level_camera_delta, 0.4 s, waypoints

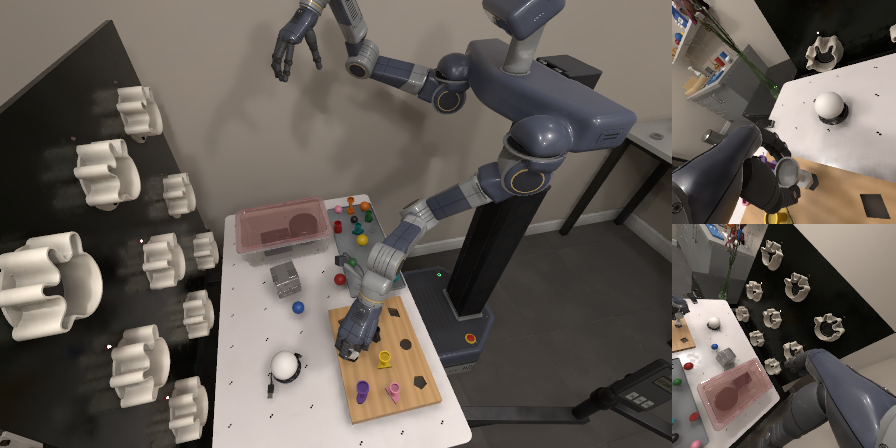R -101 310 896, 0 100 0, -75 0 -66, 96, tips 15 -12 123, 21 106 124, 4 106 125, -13 107 122, -28 104 102. L 16 764 359, 1 100 0, 57 -1 82, 39, tips 15 -19 125, 24 -72 126, 7 -74 126, -10 -41 59, -22 -40 54. Base. Camera 881, -2 70 71, 100 3 0

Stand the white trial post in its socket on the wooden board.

R500500501t500500500 L499513501500500500485t500494499i499502499m500502499r500500501l501500501 B500500500
